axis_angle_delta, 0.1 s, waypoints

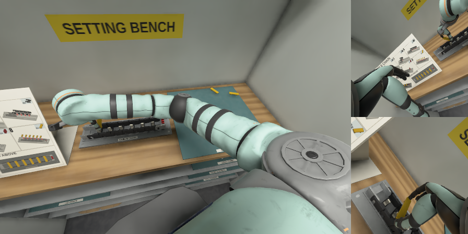R 519 63 107, -1 -1 -100, 99 -15 -1, 35, tips 13 5 105, 13 69 105, 6 37 53. L 323 341 264, -1 1 -100, -100 -1 1, 81, tips 13 10 103, 18 -89 104, 3 -90 105. Base. Head -29 47. Camera 107 -36 541, 53 -33 -78, -48 -87 4

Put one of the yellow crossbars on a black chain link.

right position: 1.9 2.8 -3.7; rotation: 0.06 -0.10 -0.99 8.6; gripper: 2.1; thumb: 0.1 1.6 -0.1; index: 0.1 -1.5 -0.2; middle: 0.0 0.0 0.0
left position: 0.0 -0.1 0.0; rotation: -0.50 -0.36 -0.79 0.8
base: 0.0 0.0 0.0
head: 0.6 0.0
